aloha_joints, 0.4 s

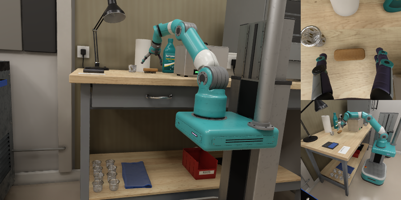R joints 77 40 52 -26 62 89, 164 -600 972, 0 -60 -80, -100 0 1, 106, tips 0 -64 122, 10 63 123, -10 62 123. Torso joints 408. Camera 546 859 976, -25 -95 -16, -97 25 5
[1.350, 0.693, 0.902, -0.460, 1.086, 1.551, 1.00, 0.000, -0.064, 0.122, 0.010, 0.063, 0.123, -0.010, 0.062, 0.123, 0.408]

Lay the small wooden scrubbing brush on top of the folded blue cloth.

[1.349, 0.733, 0.936, -0.430, 1.045, 1.559, 1.00, 0.000, -0.064, 0.122, 0.010, 0.062, 0.123, -0.010, 0.062, 0.123, 0.408]
